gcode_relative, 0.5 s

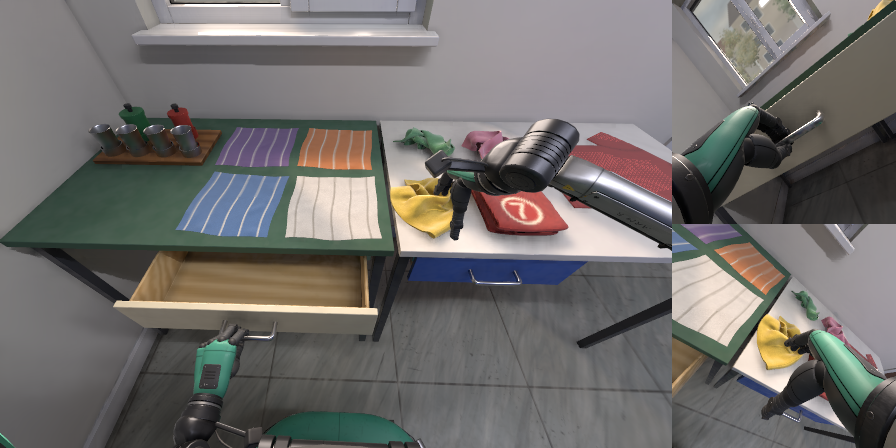R 496 -199 942, 0 0 -100, 100 0 0, 96, tips 15 -12 123, 21 106 124, 4 106 125, -13 107 122, -28 104 102. L 322 232 682, 70 0 -71, -71 -1 -70, 0, tips 15 -45 123, 24 -55 124, 6 -53 123, -10 -43 56, -22 -42 51. Base. Camera 131 4 1309, 66 3 -75, 4 -100 0

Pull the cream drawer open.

T2 G91 G1 X-38.2 Y0.3 Z0.7
T2 M100 (thumb) 0.0 -1.2 -1.3
